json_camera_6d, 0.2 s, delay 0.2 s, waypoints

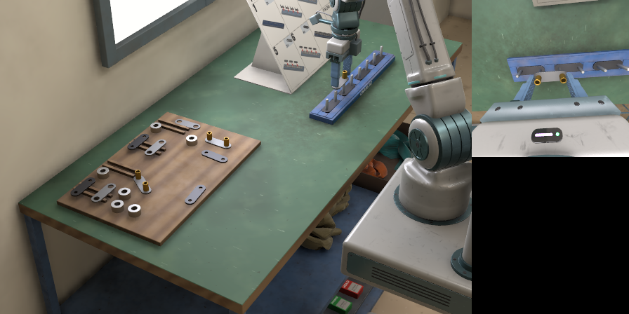R 281 -217 1978, 2 81 58, 52 -50 69, 63. Base. Camera 1058, -2 -82 -58
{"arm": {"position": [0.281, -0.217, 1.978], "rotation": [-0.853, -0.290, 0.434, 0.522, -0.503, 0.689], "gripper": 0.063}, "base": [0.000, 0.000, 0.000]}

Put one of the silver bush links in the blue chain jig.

{"arm": {"position": [0.281, -0.212, 1.979], "rotation": [-0.853, -0.283, 0.438, 0.521, -0.503, 0.690], "gripper": 0.053}, "base": [0.000, 0.000, 0.000]}
